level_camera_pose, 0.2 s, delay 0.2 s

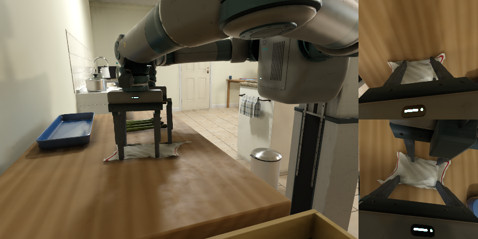R -100 218 607, 4 92 -38, -99 0 -11, 124. L -109 221 523, 0 100 -1, -99 0 -13, 81. Base. Camera 235, 0 24 97, 100 2 0
R475555402504592462401500489124 L473555381500600499401500487081 B500500500

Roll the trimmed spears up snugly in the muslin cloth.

R475556402504593465401501489125 L473556380500600500401500486087
